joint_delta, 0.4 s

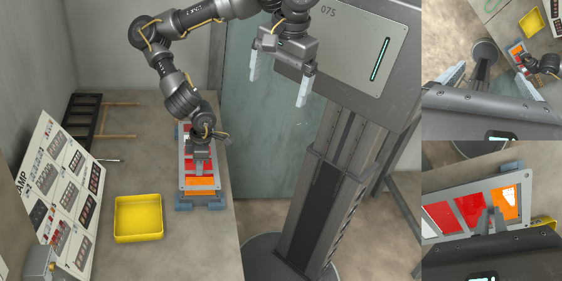R joints 47 50 -98 121 -60 -45 10, 280 -283 88, 4 5 -100, 65 76 6, 13. L joints 138 -4 -97 118 -55 36 -139, 314 -40 541, 0 0 -100, 0 -100 0, 110. Torso joints 943. Base. Camera 890 315 967, -55 -51 -66, -71 70 6

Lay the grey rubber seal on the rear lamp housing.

R493499501489511500486494 B500500500
